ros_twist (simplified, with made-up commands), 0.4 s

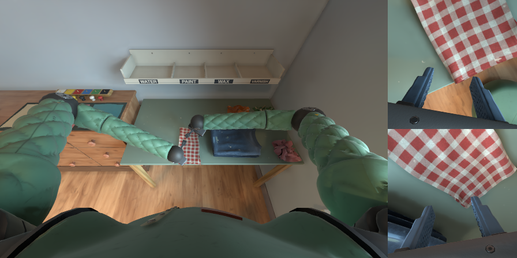R 686 -17 863, 32 3 -95, 51 84 20, 55. L 508 96 835, 35 1 -94, -61 -76 -23, 55. Base. Head 0 52. Camera 141 1 1621, 61 0 -79, 0 -100 0

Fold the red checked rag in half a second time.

right_twist: {linear: {x: -0.134, y: -0.039, z: -0.001}, angular: {x: 0.27, y: -0.29, z: -0.48}}
right_gripper: {position: 0.055}
left_twist: {linear: {x: -0.034, y: 0.033, z: -0.016}, angular: {x: 0.22, y: -0.30, z: -0.53}}
left_gripper: {position: 0.055}
cmd_vel: {linear: {x: 0.000, y: 0.000}, angular: {z: 0.000}}
head: {pan: 0.00, tilt: 0.00}
